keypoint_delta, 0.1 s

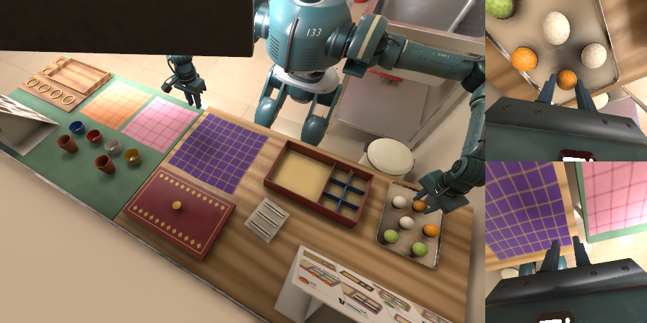R -214 664 683, 0 100 0, -86 0 51, 26. L 530 749 294, 1 100 0, -31 0 95, 37. Base. Camera 785, -4 85 53, 100 5 0

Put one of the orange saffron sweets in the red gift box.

L500483500501500496499500504
